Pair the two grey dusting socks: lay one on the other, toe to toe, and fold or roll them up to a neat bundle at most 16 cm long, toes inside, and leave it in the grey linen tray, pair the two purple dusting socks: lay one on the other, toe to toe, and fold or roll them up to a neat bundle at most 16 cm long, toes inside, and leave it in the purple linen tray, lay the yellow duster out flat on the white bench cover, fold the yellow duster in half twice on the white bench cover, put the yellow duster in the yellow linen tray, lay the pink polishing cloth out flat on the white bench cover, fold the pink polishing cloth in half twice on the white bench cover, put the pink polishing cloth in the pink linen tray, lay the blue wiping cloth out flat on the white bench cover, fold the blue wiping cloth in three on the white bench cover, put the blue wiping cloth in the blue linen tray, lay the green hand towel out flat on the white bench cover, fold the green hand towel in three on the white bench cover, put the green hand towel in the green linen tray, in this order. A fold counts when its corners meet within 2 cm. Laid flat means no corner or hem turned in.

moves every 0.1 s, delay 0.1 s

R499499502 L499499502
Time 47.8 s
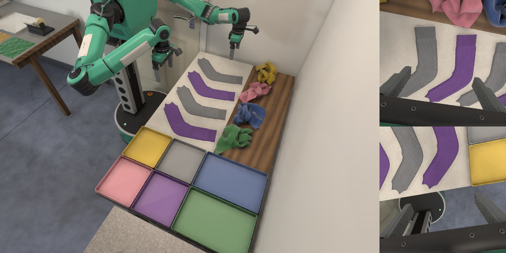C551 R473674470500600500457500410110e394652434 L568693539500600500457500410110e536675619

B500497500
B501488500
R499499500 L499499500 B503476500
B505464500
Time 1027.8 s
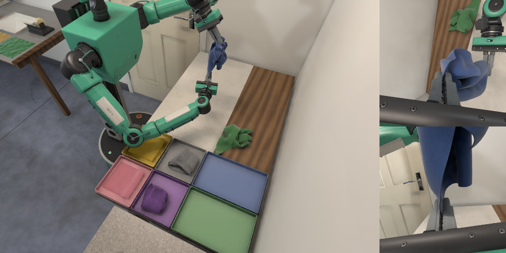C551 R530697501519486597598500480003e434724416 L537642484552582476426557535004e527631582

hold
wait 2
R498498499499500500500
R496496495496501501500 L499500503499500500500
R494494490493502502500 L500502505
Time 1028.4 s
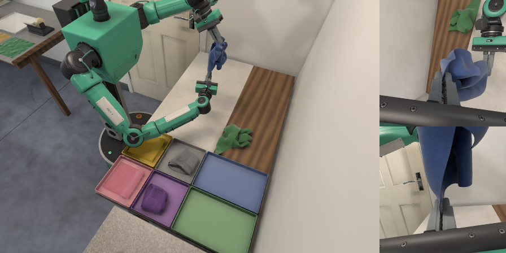C551 R530696501520487597598500480002e434723414 L537642484552582475426557535004e527632582

R492493486491502502500 L501503507499501501500
R491493485490502502500 L501503507498502501500
R490491483489502503500 L501503509
R490490483488502503500e497472469 L501504510498501500500
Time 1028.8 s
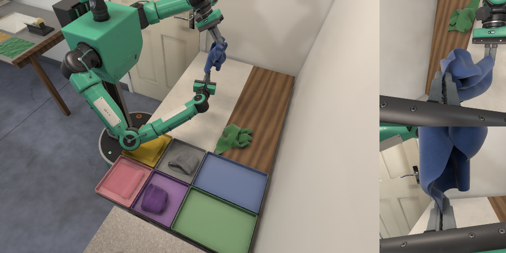C551 R528694496523498597597501477002e432718406 L538644486551582473426557535004e527633585

R489489482487503503500 L500505509498501501500
R488488480487503503500 L501506509498501501500
R488487479486503503500 L501506509498502501500
R488486478485503504500 L501507509498502501500
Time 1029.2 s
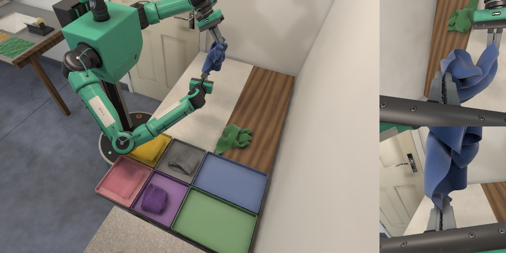C551 R524690488526517595596501473002e430706393 L539646490549582470426557534004e527637591

R488485477484505502500 L500508508498502501500
R487484477483506500500e492458475 L499510507498502501500
R487482477482506500500e492455476 L498512507498502501500
R487481478482506500500 L498512507498501501500
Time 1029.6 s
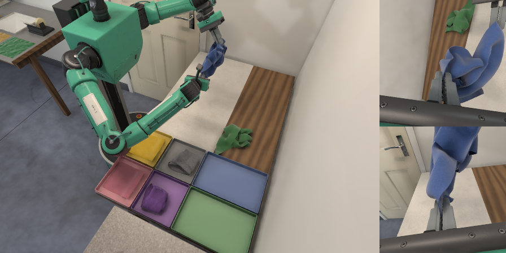C551 R519685478532539587594496467002e427690382 L539650494547581466426557535004e526641597

R488480479481506499500 L498513506498501501500
R489479479481507499500 L497513504497502501500
R490480481481507499500 L496515502497502501500
R490480484482506499500 L496515501498502501500
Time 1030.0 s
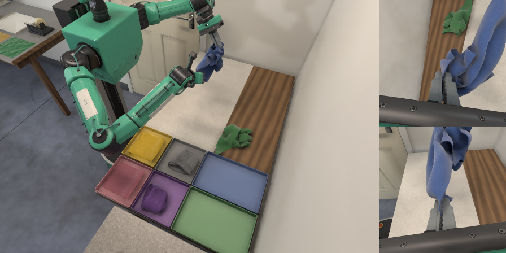C551 R514677469540559570591486460002e424672375 L539656496545581462426557535004e526646602

R490480487484505499500 L497515500498502501500
R491480489486504499500 L496514499498502501500
R493481491487504498500 L496514499498502501500
R494481492488503498500 L497513498498501501500
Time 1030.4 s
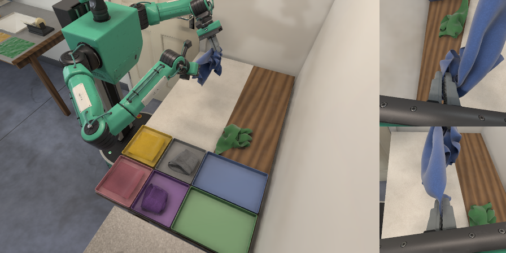C551 R510668463546574549587474458002e423656373 L538663496542580458426557535004e525651605

R495482493488503498500 L497513499498501501500
R496483494489503498500 L496512499498502500500e499507505
R496485495490503498500 L497512499498502500500e499506504
R496486496490503498500 L497511498
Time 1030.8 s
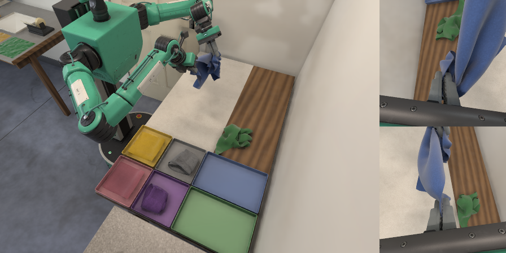C551 R509661460550579536584465459002e424649374 L537668495541580455426557535004e525654607

R496488495491503499500 L497511499499501501500
R497488495492502499500 L497507499
R498493497495501499500 L498504500
L498501500499500500500
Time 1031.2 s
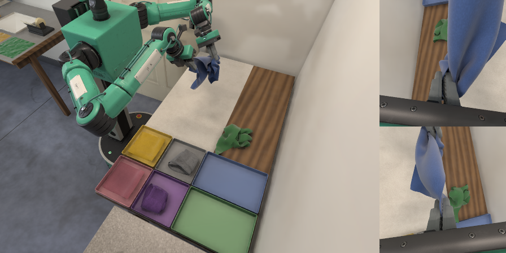C551 R508656458552582523582458461002e426641376 L536673494539579453426557535004e524657608

hold
L499499500500500500500
hold
hold
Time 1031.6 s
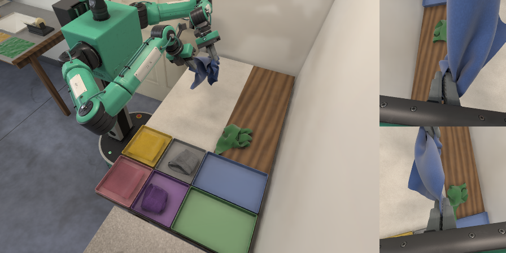C551 R508656458553582522582458461002e426641376 L536673494539579453426558535004e524657608

hold
B499499500
B492495500
B480487500
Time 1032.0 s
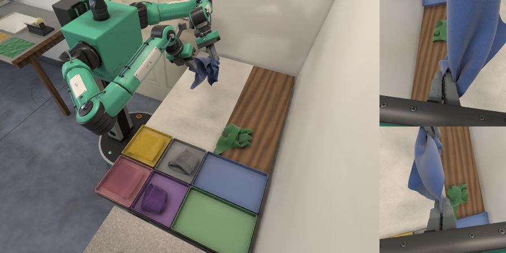C551 R508656458553582522582458461002e425641376 L536673494539579453426557535004e523657608

B468479500
B458472500
B451468499
B451468500
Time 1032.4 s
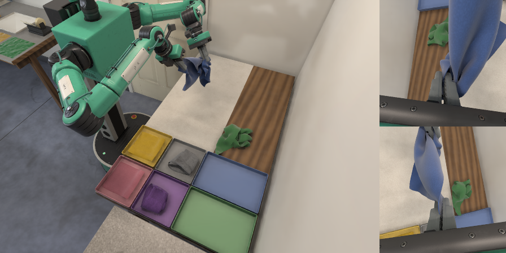C551 R490656455553582522582458461002e405641373 L518673492539579453426557535004e504657605

B454470500
R503501501 L504502501 B461474500
B472482499
B485490500
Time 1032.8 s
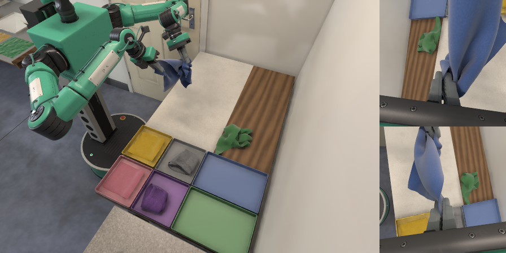C551 R470656452553582522582457461002e389641371 L498673489539579453426558535004e487657603

hold
hold
hold
hold
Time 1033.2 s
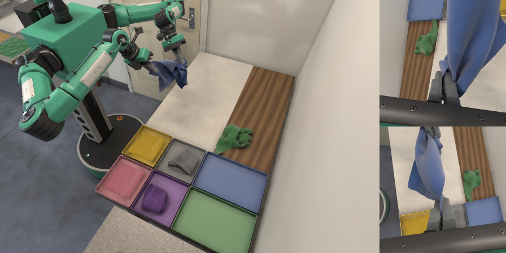C551 R467656452552582522582458461002e384641370 L495674488539579453426557535004e483657602

hold
hold
hold
hold
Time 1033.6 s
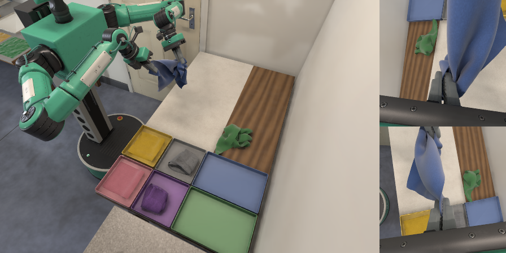C551 R466656452553582522582457461002e384641370 L494673488539579453426558535004e483657602

hold
hold
hold
hold
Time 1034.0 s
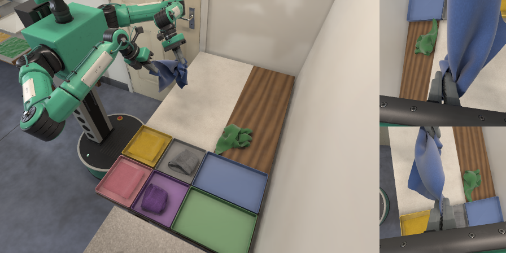C551 R466656452553582522582458461002e384641370 L494673488539579453426557535004e483657602

hold
hold
L499499500500500500521
hold
hold
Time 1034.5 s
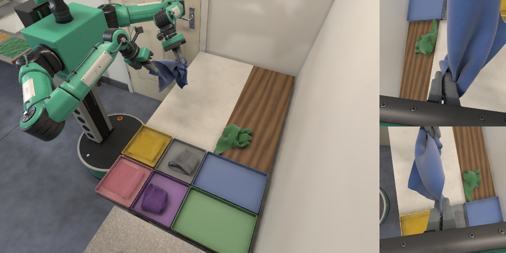C551 R467656452553582522582458461002e384641370 L495673488539579453426557535008e483657602

hold
L499499501500500500525
L498497502
L498494505
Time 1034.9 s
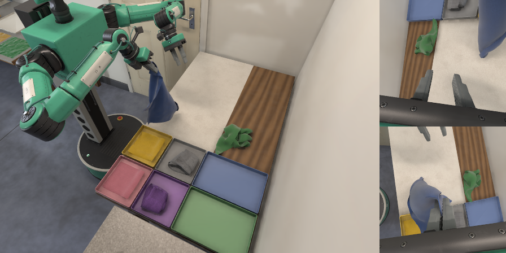C551 R467656452553582522582458461002e384641370 L495673488539579453426557535046e483657602

R500498501 L497495507498500501500
R501497501 L496498509494499503500
R502496501499500499500 L496500509492499505500
R502495501498500498500 L496501511491498506500
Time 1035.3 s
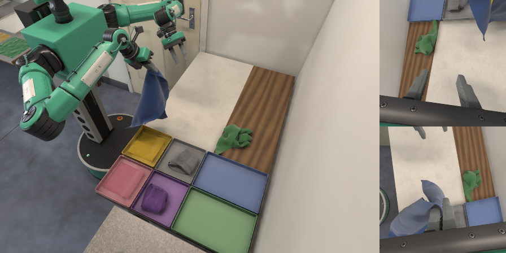C551 R467655452553582522582458461002e385640370 L494672491537578449424557531050e480658608

R503493501498501498500 L495502511490498507500
R505492501498501498500 L494504511488498508500
R506491502498501498500 L494506510488499508500
R507490502498500497500 L493507510487498508500
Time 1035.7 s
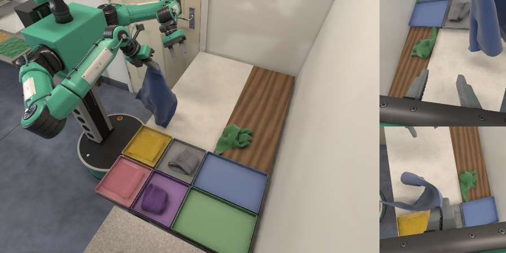C551 R469653452555581519581455462002e386639371 L492673495532574440418553522050e476662616

R507489501498500497500 L492509509487498509500
R508489501498501497500 L491512507486498509500
R508489501497501497500 L492514505486498509500
R509489501497501497500 L492514504486498509500
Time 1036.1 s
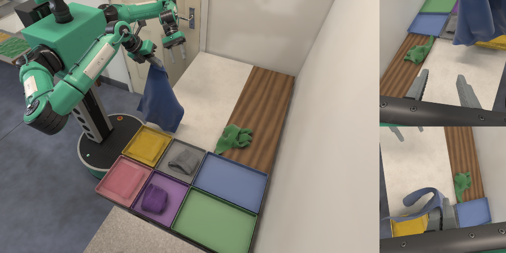C551 R472649453558580517579451463002e388636373 L490677499525564428411545510050e468666628

R509488500497501497500 L493514502485498509500
R509488501497501497500 L492514500485498509500
R508488501497501497500 L492515499486498510500
R508488500498501497500 L493515499486498510500
